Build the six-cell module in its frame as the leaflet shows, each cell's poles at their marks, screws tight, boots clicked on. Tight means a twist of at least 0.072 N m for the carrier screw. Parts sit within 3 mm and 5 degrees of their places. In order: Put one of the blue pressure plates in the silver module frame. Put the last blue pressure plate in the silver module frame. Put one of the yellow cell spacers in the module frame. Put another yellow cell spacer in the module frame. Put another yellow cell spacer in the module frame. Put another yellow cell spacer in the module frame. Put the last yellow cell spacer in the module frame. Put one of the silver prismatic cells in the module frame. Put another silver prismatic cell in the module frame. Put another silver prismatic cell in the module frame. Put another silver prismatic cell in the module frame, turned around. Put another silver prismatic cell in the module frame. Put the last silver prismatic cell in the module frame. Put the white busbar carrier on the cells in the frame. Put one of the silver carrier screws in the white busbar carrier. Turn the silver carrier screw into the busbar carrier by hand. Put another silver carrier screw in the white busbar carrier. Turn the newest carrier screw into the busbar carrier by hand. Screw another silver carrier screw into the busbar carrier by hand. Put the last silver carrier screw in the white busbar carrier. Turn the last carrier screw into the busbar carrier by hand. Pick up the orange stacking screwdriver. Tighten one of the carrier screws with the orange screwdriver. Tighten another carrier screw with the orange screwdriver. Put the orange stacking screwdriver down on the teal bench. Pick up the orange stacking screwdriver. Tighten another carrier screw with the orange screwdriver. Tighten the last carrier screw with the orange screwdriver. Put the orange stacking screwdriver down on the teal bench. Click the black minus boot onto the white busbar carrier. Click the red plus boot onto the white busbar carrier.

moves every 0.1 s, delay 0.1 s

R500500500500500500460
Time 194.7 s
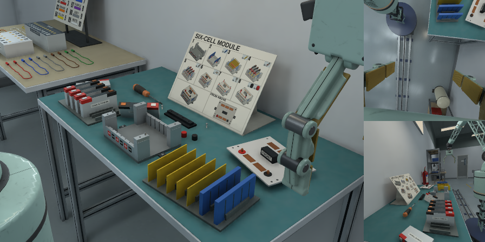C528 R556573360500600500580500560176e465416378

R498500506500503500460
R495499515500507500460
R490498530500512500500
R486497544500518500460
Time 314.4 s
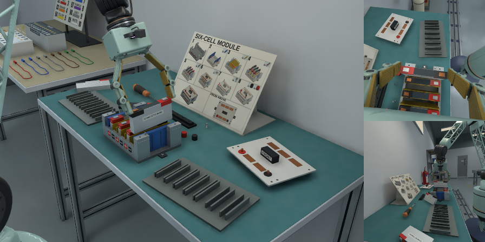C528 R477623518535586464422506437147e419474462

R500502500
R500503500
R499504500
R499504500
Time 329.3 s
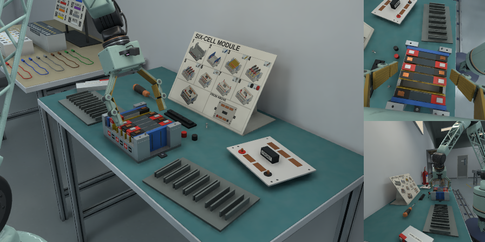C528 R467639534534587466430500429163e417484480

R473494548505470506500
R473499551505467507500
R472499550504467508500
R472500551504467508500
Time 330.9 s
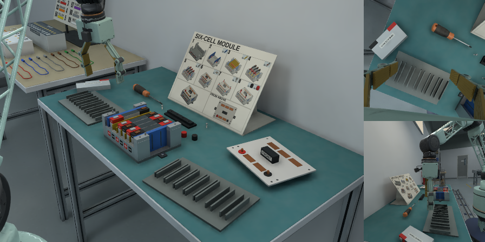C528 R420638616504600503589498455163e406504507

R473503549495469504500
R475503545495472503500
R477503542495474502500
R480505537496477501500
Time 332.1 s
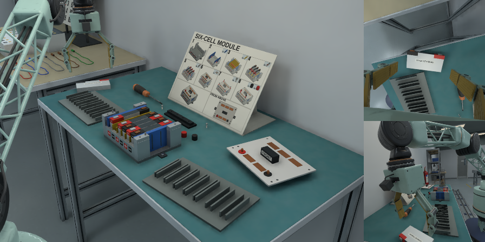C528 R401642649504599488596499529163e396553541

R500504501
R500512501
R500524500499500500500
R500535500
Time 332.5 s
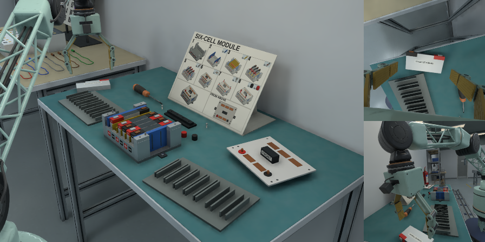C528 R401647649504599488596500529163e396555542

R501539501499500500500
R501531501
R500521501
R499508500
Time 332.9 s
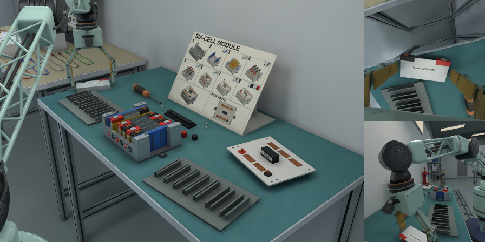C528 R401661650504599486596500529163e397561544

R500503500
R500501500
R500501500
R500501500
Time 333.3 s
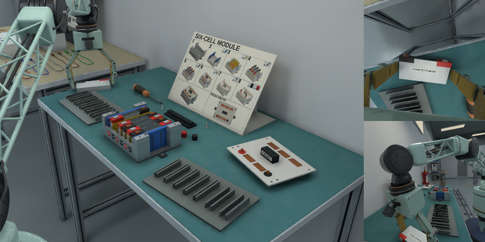C528 R401662649504599487596500529163e397560544

hold
R500500500500500500468
hold
hold
hold
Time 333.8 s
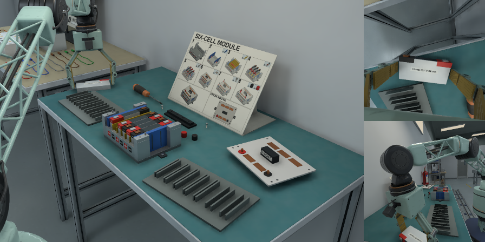C528 R401662649504599487596500529151e397560544

hold
hold
hold
R500493500
R500482500
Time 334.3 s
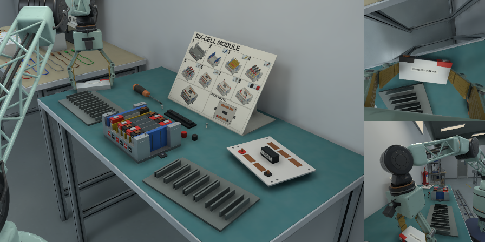C528 R401662649504599487596500529148e397560544

R500465499500499500500
R501451497
R503452488500498500500
R506462477499496500500
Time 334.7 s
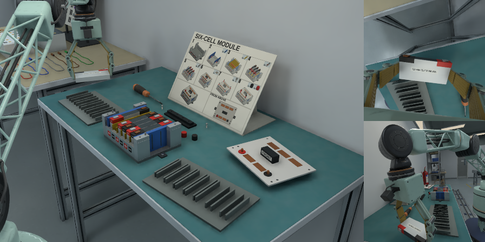C528 R401645647504599487595500530147e397552540

R507473468499494500500
R509482460499492500500
R510488454499491500500
R511493450499491500500
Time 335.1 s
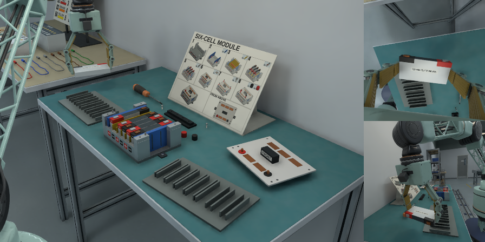C528 R405638632506599488591499541148e398527526

R511495448499491500500
R512497446498490500500
R513498446498490500500
R513505448498490500500
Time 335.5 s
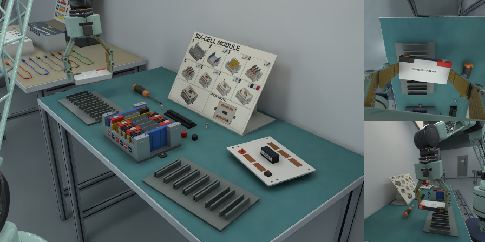C528 R410638609507599490584499554148e400506509

R511514453498491500500
R508527466497494500500
R505534479497497499500
R502532491
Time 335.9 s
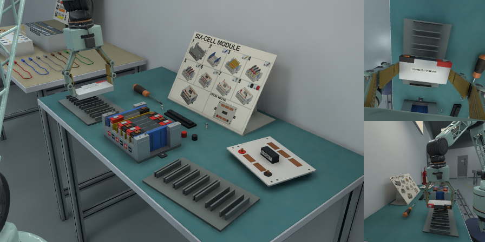C528 R414648594508599490578500562148e401500503

R500523497499499500500
R500510500
hold
hold
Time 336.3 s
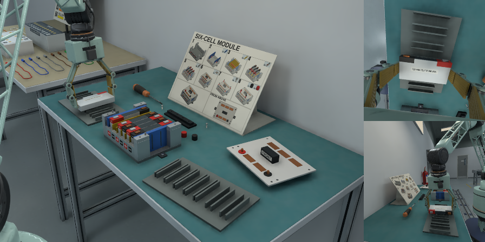C528 R414655593509599489578500563148e402503506

hold
hold
R500500500
R500501500
R500501500
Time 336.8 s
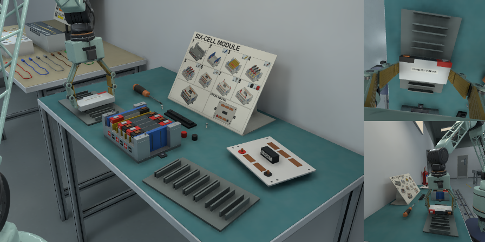C528 R414655593509599489578500563148e402503506

R500501500
R500501500
R500502500
R500501500
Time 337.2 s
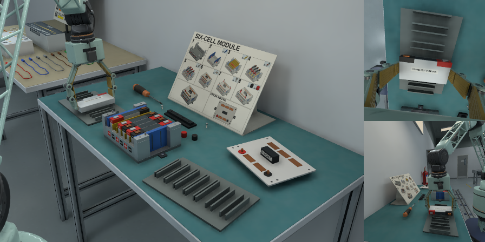C528 R414656593509599489578500563148e402503506

R500502500
R500499500
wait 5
R500500500500500500516
hold
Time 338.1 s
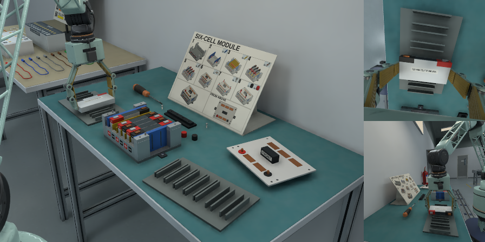C528 R414656593509599489578500563148e402503506

hold
hold
hold
hold
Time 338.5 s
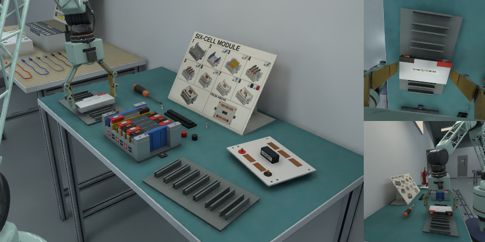C528 R414656593509599489578500563164e402503506

R500500500498500499500
R499499501495500496500
R498499502490500492500
R497498503484500486500
R498498503479499483500
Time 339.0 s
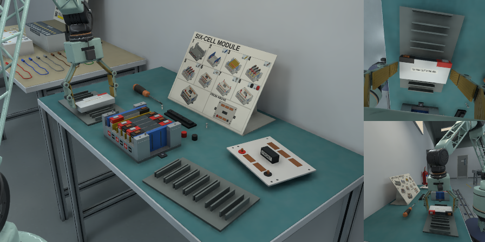C528 R414655593516597480578500563164e397511514

R498498503478499482500
R499498502481500483500
R498499501485500487500
R499500500490499491500
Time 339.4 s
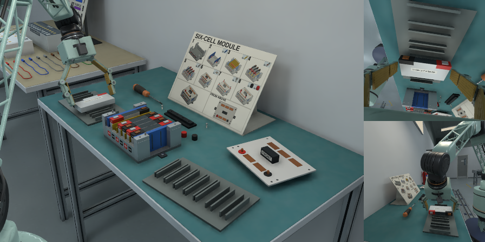C528 R413654594535583456578500563164e388531528

R500500500494499495500
hold
hold
hold
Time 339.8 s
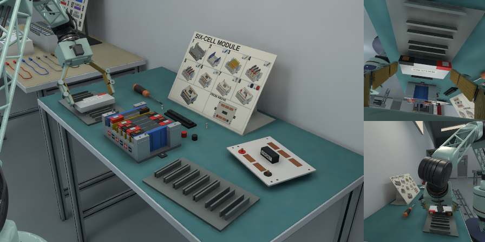C528 R413654595540577451577500564164e386535531

hold
hold
hold
R500501500
hold
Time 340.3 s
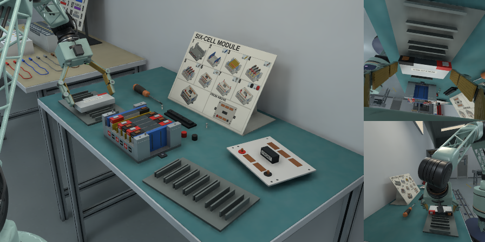C528 R413654595540577451577500564164e386535531

R500502500500500500466
hold
hold
hold
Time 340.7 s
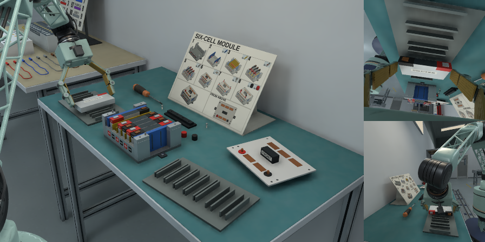C528 R413655595540577451577500564155e386536531

hold
hold
R500498500
R500489500
R500477500500501500500
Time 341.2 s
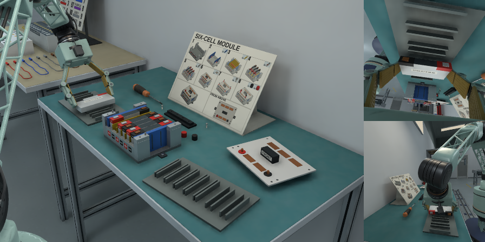C528 R413654594540577451577500564147e386535531

R502464501503504502500
R504458502506508504500
R508462503511514508500
R510473505516519511500
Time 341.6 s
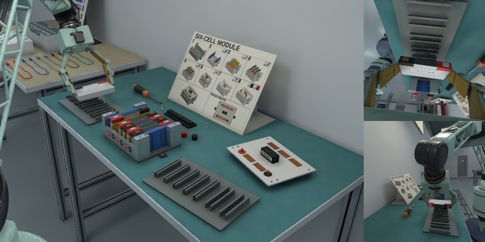C528 R414639595531583454584499555147e392524524

R513483505520523511500
R514488506523525510500
R514492506525526508500
R514493507526525506500
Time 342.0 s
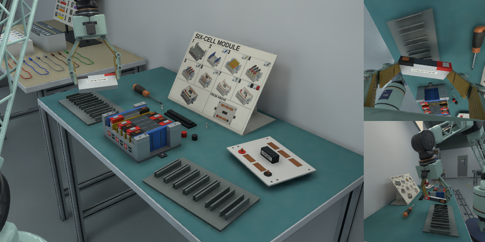C528 R420635598506597476598499522147e406507509

R514493507527525503500
R515493506527525500500
R515493505526525498500
R514493505525524496500
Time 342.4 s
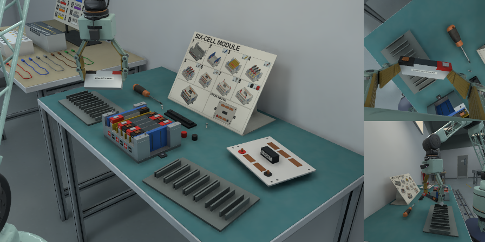C528 R426633601502599514599500484147e410489489

R512494504520520494500
R509495503515516494500
R506496504511513495500
R505496503509511495500
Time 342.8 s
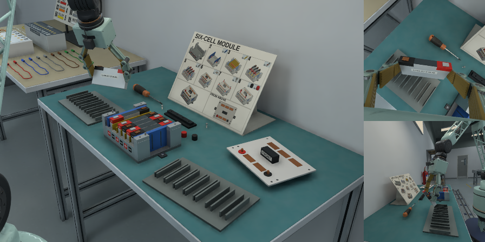C528 R431632602515592536592500460147e406482479

R505496502508510495500
R504497502508509495500
R503498502507508495500
R503499502507508495500
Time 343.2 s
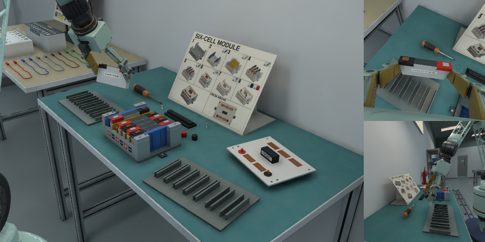C528 R433631603527586543585500448147e403481478

R504500502506508496500
R503500502507508495500
R504501501506509494500
R504502502507509493500
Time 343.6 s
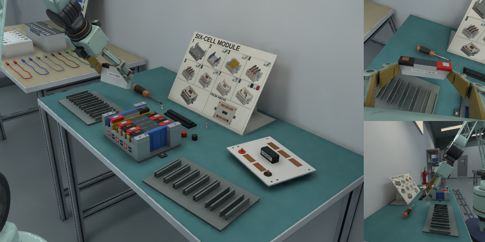C528 R435632604538580547578500438147e399482480

R505504503508510493500
R506511503509511492500
R506519503509512491500
R505530503507510492500
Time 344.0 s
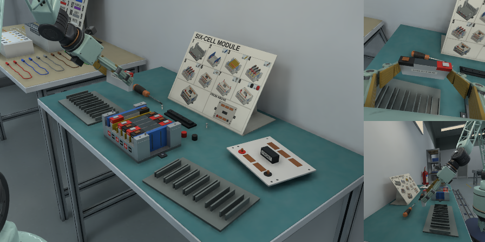C528 R438636605553569549567501426147e394487488

R502539501504506494500
R501538500502503497500
R500529500
R499516499
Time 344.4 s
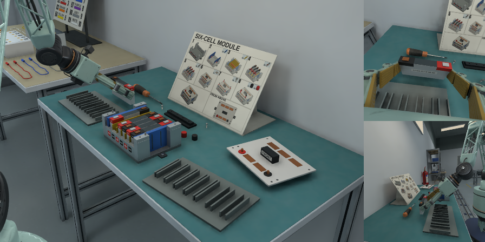C528 R439651606560564548562500422147e391498501

hold
hold
hold
R500500500
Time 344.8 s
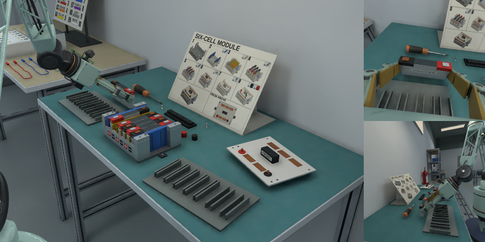C528 R439653606560564548563500422147e391499502

R500501500499500500500
R500502500
R500502500
R500502500
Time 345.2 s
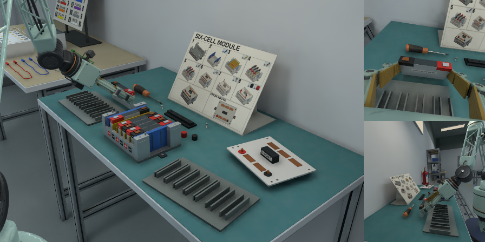C528 R439654606559565547563500422147e391499502

R500502499
R500502499
R500502499
R500502500
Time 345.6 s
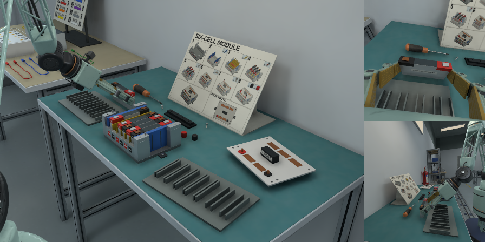C528 R439655606560564548563500422148e391500503

R500499500500500500500
R500499500
hold
hold
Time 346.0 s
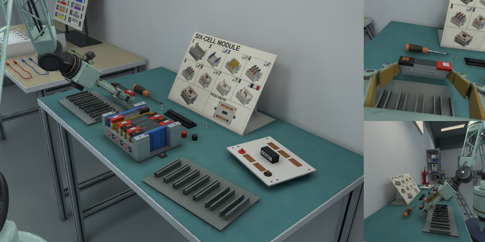C528 R439655606560565548563500422147e391500503

hold
hold
R500500500500500500516
hold
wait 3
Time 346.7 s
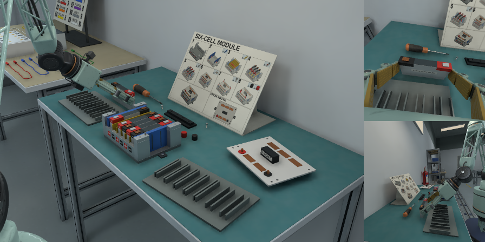C528 R439655606559565548563500422164e391500503

hold
hold
R500495500499499501500
R500488500
R502482500497500503505
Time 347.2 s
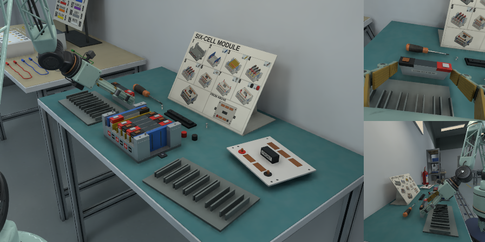C528 R439652606559565548563500422164e391498501

R502480502495501505500
R504481502494501508500
R503485503493500510500
R504490503492500511500
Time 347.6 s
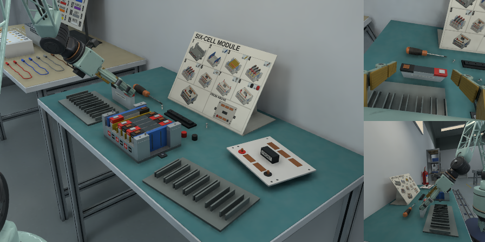C528 R440645606552574542562500422169e396493494

R503493503492500511500
R503496503493499510500
R503498503494499508503
R502499502495500506503
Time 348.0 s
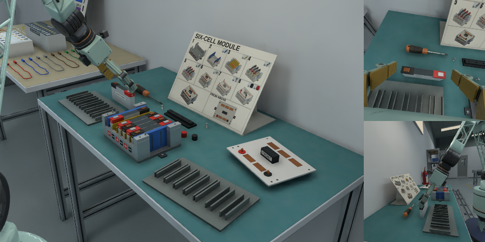C528 R441643608542585533563500422169e401491493

R501500501497500504503
R501500500499500502495
hold
hold
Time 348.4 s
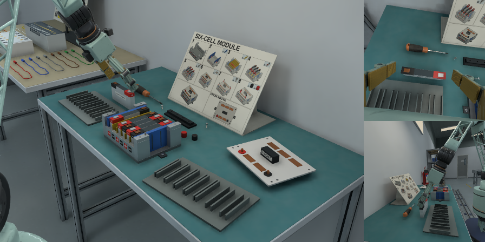C528 R442643608539587531563500422171e403492493

R500500500501500499505
hold
R499500500500500500500
hold
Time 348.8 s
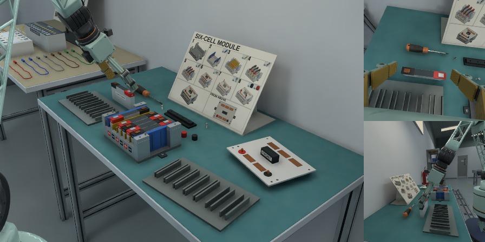C528 R441643608539586531563500422166e402492493

hold
R500506499
R500510499500501500464
R500509500
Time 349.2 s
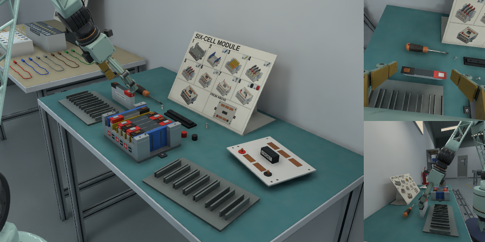C528 R441645608539587531562500422166e402492494

hold
hold
hold
hold
